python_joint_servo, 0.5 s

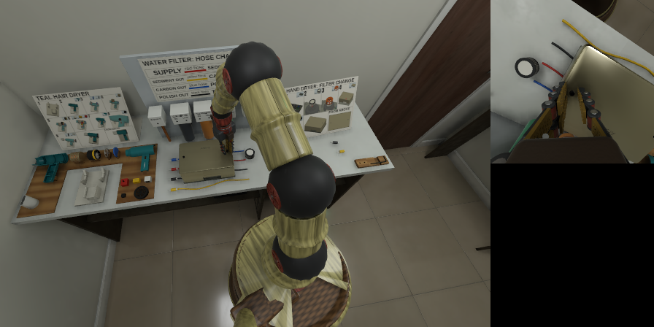R joints 8 22 37 88 0 33 162, 588 -80 129, 0 0 -100, -17 99 0, 20. Torso joints 411. Head -32 59. Camera 37 155 987, 44 -27 -86, -52 -85 0
arm.servo_j([0.145, 0.382, 0.641, 1.534, 0.001, 0.582, 2.830])
arm.gripper.move(0.020)
torso.move(0.411)
head.move(-0.551, 1.028)

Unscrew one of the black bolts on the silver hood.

arm.servo_j([0.145, 0.383, 0.640, 1.534, 0.001, 0.583, 2.934])
arm.gripper.move(0.000)
